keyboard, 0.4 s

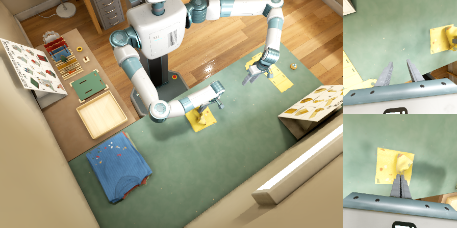R 195 1362 538, -22 97 -11, -86 -25 -44, 2. L 489 1279 700, -16 98 -7, -91 -17 -38, 50. Base. Camera 1452, 1 94 35, 100 -1 0

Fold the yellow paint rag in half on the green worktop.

R> d16 f18 w8 k1 j2 x2
